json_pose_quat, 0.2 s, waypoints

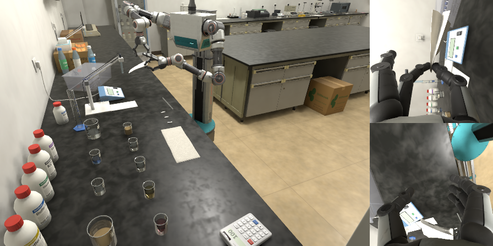R 420 -220 223, 0 0 -100, -72 69 0, 73, tips 0 -46 145, 23 45 146, 0 44 147, -23 44 146. L 566 33 218, 78 -61 -12, -10 7 -99, 0, tips 0 10 146, 23 -77 145, 0 -7 148, -23 -87 141. Base. Camera 1540 1376 706, -61 -60 -51, -70 72 -1
{"right": {"position": [0.420, -0.220, 0.223], "rotation": [0.002, -0.393, 0.920, 0.000], "gripper": 0.073, "thumb": [0.000, -0.046, 0.145], "index": [0.023, 0.045, 0.146], "middle": [0.000, 0.044, 0.147], "ring": [-0.023, 0.044, 0.146]}, "left": {"position": [0.566, 0.033, 0.218], "rotation": [0.290, -0.329, 0.673, -0.595], "gripper": 0.000, "thumb": [0.000, 0.010, 0.146], "index": [0.023, -0.077, 0.145], "middle": [0.000, -0.007, 0.148], "ring": [-0.023, -0.087, 0.141]}, "base": [0.000, 0.000, 0.000]}

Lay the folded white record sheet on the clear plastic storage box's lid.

{"right": {"position": [0.420, -0.220, 0.222], "rotation": [0.001, -0.393, 0.920, -0.001], "index": [0.023, 0.045, 0.147], "middle": [0.000, 0.045, 0.147], "ring": [-0.023, 0.045, 0.147]}, "left": {"rotation": [0.290, -0.329, 0.673, -0.596], "thumb": [0.000, -0.002, 0.140], "index": [0.023, -0.077, 0.146], "middle": [0.000, 0.012, 0.139]}, "base": [-0.023, -0.052, -0.036]}
